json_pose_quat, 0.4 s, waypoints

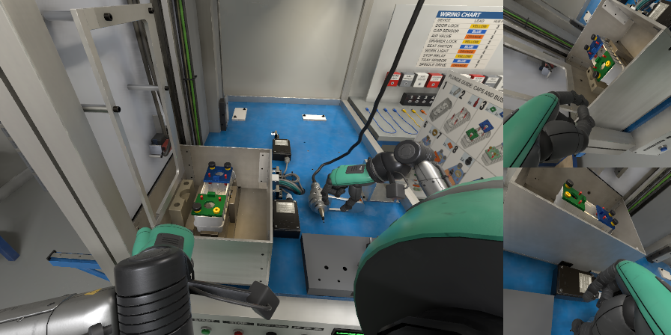R 306 -492 992, 5 -3 -100, 90 44 4, 16, tips 15 25 125, 15 68 126, 7 43 74, -10 40 66, -22 39 59. L 319 -63 1073, 26 25 -93, -83 55 -9, 0, tips 33 -78 95, 29 -110 121, 5 -40 64, -10 -37 59, -22 -38 54. Base. Head -36 36. Camera 83 -51 1437, 65 -47 -60, -58 -81 2
{"right": {"position": [0.306, -0.492, 0.992], "rotation": [0.030, 0.530, 0.848, 0.003], "gripper": 0.016, "thumb": [0.015, 0.025, 0.125], "index": [0.015, 0.068, 0.126], "middle": [0.007, 0.043, 0.074], "ring": [-0.010, 0.040, 0.066], "little": [-0.022, 0.039, 0.059]}, "left": {"position": [0.319, -0.063, 1.073], "rotation": [0.177, -0.473, 0.862, 0.046], "gripper": 0.000, "thumb": [0.033, -0.078, 0.095], "index": [0.029, -0.110, 0.121], "middle": [0.005, -0.040, 0.064], "ring": [-0.010, -0.037, 0.059], "little": [-0.022, -0.038, 0.054]}, "base": [0.000, 0.000, 0.000], "head": [-0.621, 0.620]}

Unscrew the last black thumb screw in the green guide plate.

{"right": {"position": [0.407, -0.400, 1.049], "rotation": [-0.029, 0.534, 0.843, 0.065], "thumb": [0.015, 0.024, 0.125], "ring": [-0.010, 0.041, 0.066], "little": [-0.021, 0.039, 0.059]}, "left": {"index": [0.029, -0.109, 0.121], "ring": [-0.009, -0.038, 0.060]}}
